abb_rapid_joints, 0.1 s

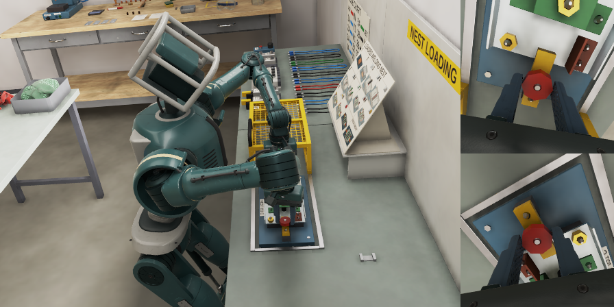R joints 111 18 -122 120 -83 58 15, 333 -45 72, 0 1 -100, -98 19 0, 36. L joints 106 60 -120 135 84 -73 -9, 316 219 72, 0 0 -100, -99 -13 0, 36. Torso joints 378. Base. Camera 381 -1114 986, -15 84 -52, 99 11 -11
T_ROB_R: MoveAbsJ [111.5,17.5,-121.7,119.9,-82.8,58.3,15.4], vmax, fine, tool0;
T_ROB_R: g_MoveTo 35.6;
T_ROB_L: MoveAbsJ [105.7,60.0,-119.7,134.8,84.2,-73.1,-8.8], vmax, fine, tool0;
T_ROB_L: g_MoveTo 35.8;
Set_torso [377.7];
Set_base [0.0,0.0,0.0];

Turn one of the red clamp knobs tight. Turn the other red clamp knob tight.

T_ROB_R: MoveAbsJ [112.0,16.6,-123.0,119.9,-82.5,57.1,28.2], vmax, fine, tool0;
T_ROB_R: g_MoveTo 0.0;
T_ROB_L: MoveAbsJ [105.3,59.9,-120.1,134.7,83.7,-72.7,-21.7], vmax, fine, tool0;
T_ROB_L: g_MoveTo 0.0;
Set_torso [381.4];
Set_base [-0.1,-0.1,0.0];
